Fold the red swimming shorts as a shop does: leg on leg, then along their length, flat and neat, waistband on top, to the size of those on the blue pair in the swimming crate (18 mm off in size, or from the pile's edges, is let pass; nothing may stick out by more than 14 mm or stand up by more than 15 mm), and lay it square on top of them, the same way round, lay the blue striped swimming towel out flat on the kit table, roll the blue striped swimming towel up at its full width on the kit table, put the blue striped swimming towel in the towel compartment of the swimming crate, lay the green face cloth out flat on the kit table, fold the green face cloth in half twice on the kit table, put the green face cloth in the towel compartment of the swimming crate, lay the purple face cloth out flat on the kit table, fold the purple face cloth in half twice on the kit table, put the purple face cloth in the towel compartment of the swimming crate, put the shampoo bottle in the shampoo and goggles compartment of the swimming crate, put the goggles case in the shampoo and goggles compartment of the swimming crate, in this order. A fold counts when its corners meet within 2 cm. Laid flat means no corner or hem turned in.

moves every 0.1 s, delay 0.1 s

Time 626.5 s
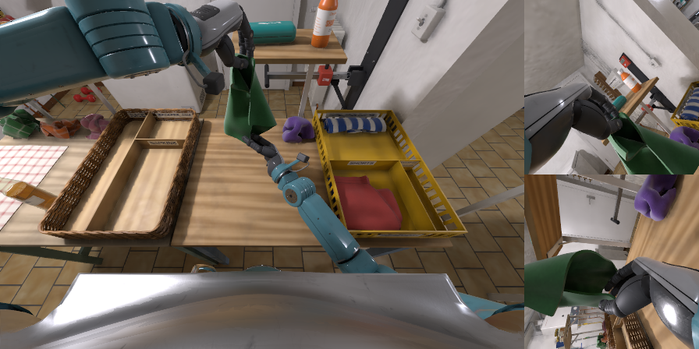C557 R487592347415460535511551585016t515530624i521562625m504562625e562605248 L489538349528580553462560430003t518460622i522442625m504441625e395529295 E500557

Rt500505500i500495500m500495500
Rt500505500i500495500m500495500
Rt500505500i500495500m500495500
Rt500505500i500494500m500494500
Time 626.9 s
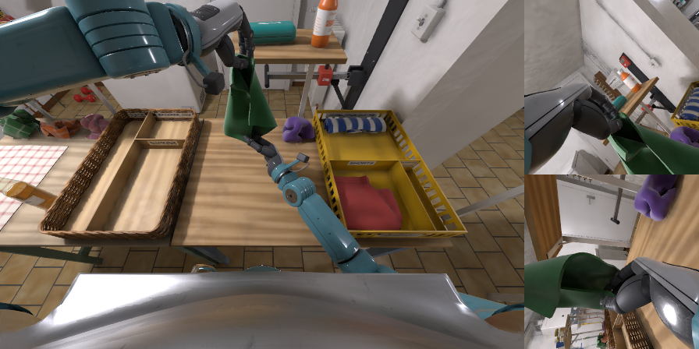C557 R487592347415460535511551585003t516537625i521555626m504555626e562605248 L489538349528580553462560430003t518460622i522442625m504441625e395529295 E500557

Rt499505500i500494500m500494500
Rt499506500i500493499m500494500
Rt500508499i500493498m500495499
Rt501510497i499493498m500497498
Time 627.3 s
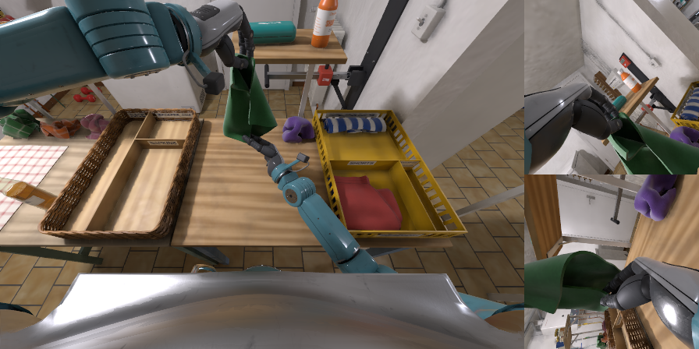C557 R487592347415460535511551585000t515537626i522552626m504550627e562605248 L489538349528580553462560430003t518460622i522442625m504441625e395529295 E500557

Rt502518494i498489496m501494497
Rt502524491i497485494m501492496
Rt502525491i498484494
hold
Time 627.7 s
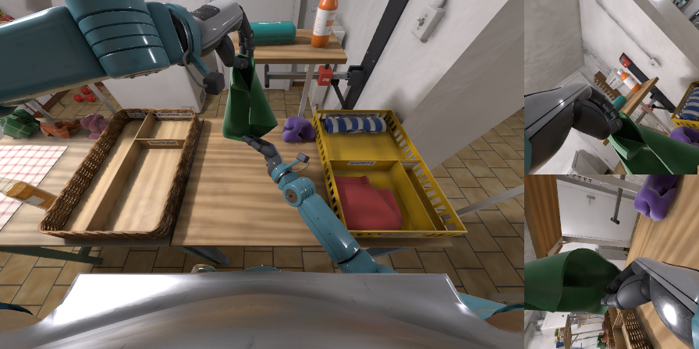C557 R487592347415460535511551585000t513538626i518551626m504549626e562605248 L489538349528580553462560430003t518460622i522442625m504441625e395529295 E500557

Rm501492496
hold
hold
hold
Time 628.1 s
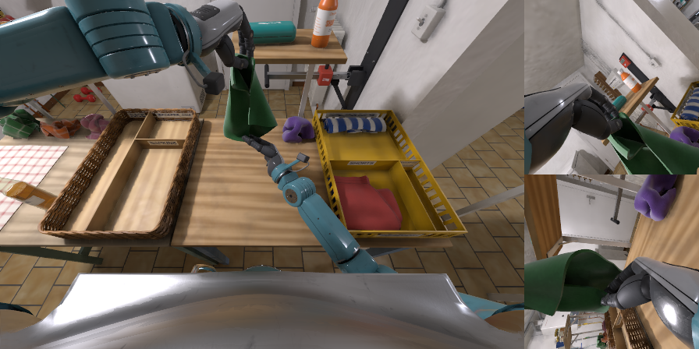C557 R487592347415460535511551585000t514538626i520551626m504549626e562605248 L489538349528580553462560430003t518460622i522442625m504441625e395529295 E500557

hold
hold
hold
hold
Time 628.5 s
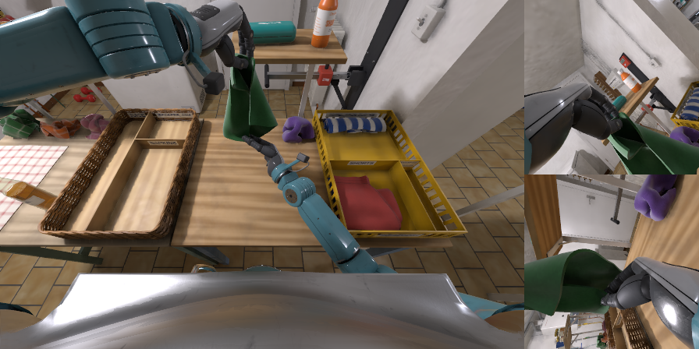C557 R487592347415460535511551585000t514538626i520551626m504550626e562605248 L489538349528580553462560430003t518460622i522442625m504441625e395529295 E500557

hold
hold
hold
hold
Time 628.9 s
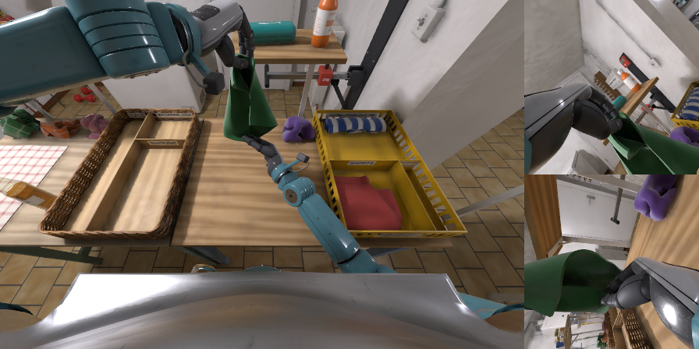C557 R487592347415460535511551585000t514538626i520551626m504549626e562605248 L489538349528580553462560430003t518460622i522442625m504441625e395529295 E500557

hold
hold
hold
hold
